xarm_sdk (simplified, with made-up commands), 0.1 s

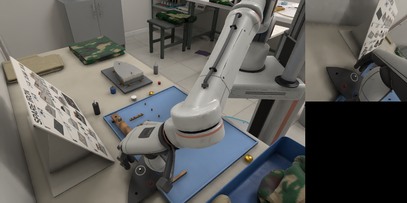R 491 577 38, -8 -9 -99, 90 -43 -3, 106, tips 21 3 176, 33 130 178, 8 131 178, -14 57 94, -30 55 85. Base. Camera 439 905 551, 7 -79 -61, -100 -8 -2
arm.set_servo_cartesian([491.2, 577.2, 38.5, -178.0, 6.9, 65.0])
arm.set_gripper_position(661)
arm.move_thumb(21.4, 3.2, 176.4)
arm.move_index(33.5, 130.1, 178.2)
arm.move_middle(8.4, 130.8, 177.9)
arm.move_ring(-13.7, 57.1, 93.7)
arm.move_little(-30.4, 55.2, 84.7)
base.move(0.0, 0.0, 0.0)

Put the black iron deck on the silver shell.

arm.set_servo_cartesian([491.1, 577.6, 32.2, -178.0, 6.8, 64.9])
arm.set_gripper_position(659)
arm.move_thumb(21.4, 3.0, 176.4)
arm.move_index(33.5, 129.7, 178.2)
arm.move_middle(8.5, 130.9, 177.8)
arm.move_ring(-13.8, 57.2, 93.9)
arm.move_little(-29.9, 55.6, 84.4)
base.move(-0.1, 0.0, 0.0)
